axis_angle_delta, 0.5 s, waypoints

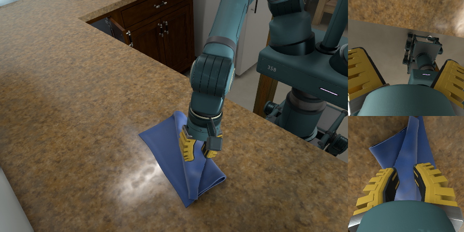R 729 -6 82, 23 1 -97, 86 -48 20, 26. L 475 278 228, 0 0 -100, 0 -100 0, 87. Camera 974 227 550, -44 -55 -71, -72 69 -9

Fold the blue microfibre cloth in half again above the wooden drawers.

right position: -12.5 -8.8 -0.1; rotation: -0.04 0.32 -0.95 28.1; gripper: 3.2
left position: 0.0 0.0 0.0; gripper: 8.7
